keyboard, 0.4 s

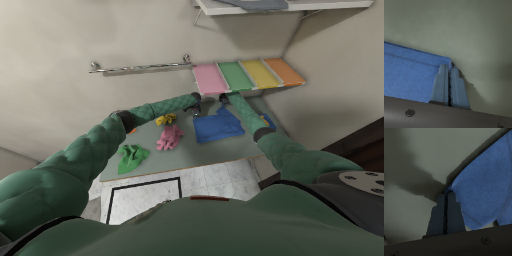R 271 828 806, 1 100 -9, 16 -9 -98, 2. L 24 829 674, 1 100 -9, -17 9 98, 2. Base. Head -9 54. Camera 1603, 0 82 57, 100 0 0

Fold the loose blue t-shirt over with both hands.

R> d1 r30 s10 i10 j2 x2 L> d1 r13 s4 i4 x2
